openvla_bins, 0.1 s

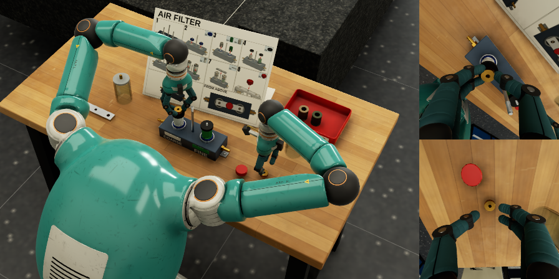R 168 77 1811, 0 64 77, 50 -67 55, 33, tips 0 -25 145, 12 25 147, -12 24 147. L -96 -97 1867, 0 65 76, 96 -21 18, 13, tips 0 16 144, 12 -14 146, -12 -15 146. Base. Camera 2337, 0 -64 -77

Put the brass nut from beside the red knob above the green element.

128 128 128 128 128 128 65 128 128 128 128 128 128 128 128 128 128 128 128 128 128 128 1 128 128 128 128 128 128 128 128 128 128 128 128
